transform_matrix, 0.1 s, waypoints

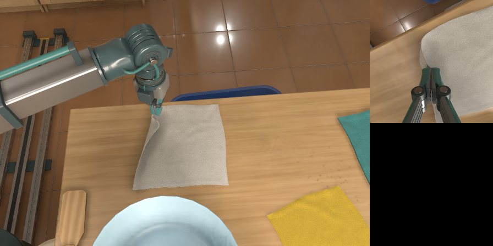R 791 286 69, 0 0 -100, 92 -38 0, 0. Camera 854 -212 823, 1 51 -86, 100 -7 -3
matrix: 0.384 0.923 -0.002 0.791 0.923 -0.384 0.001 0.286 0.000 -0.003 -1.000 0.069; gripper: 0.000

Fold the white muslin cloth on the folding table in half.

matrix: 0.378 0.926 0.000 0.792 0.926 -0.378 -0.001 0.285 -0.001 0.000 -1.000 0.071
